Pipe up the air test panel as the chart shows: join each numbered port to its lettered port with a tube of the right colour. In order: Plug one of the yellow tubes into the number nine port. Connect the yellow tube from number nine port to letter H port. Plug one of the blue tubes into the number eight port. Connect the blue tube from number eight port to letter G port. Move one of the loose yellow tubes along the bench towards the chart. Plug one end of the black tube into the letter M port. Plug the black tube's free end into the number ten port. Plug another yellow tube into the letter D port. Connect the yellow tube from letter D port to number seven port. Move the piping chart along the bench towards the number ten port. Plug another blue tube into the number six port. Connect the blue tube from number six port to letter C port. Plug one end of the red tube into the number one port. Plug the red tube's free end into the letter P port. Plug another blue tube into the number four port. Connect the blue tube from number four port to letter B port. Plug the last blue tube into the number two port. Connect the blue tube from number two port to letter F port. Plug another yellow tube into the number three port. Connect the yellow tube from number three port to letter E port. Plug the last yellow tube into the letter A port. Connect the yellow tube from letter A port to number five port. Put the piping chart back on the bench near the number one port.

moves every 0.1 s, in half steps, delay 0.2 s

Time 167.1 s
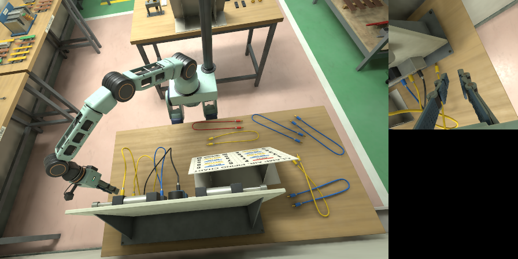C563 R379713280526595483405529513026e412628361

R552538491495498491500
R540534493492500490500
R526524495493500492500
R510510499
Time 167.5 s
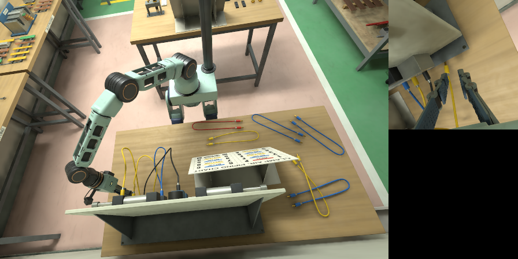C563 R392723278530594483406533512026e416627359

hold
R500500500
hold
R503508497
R510520492502502499500
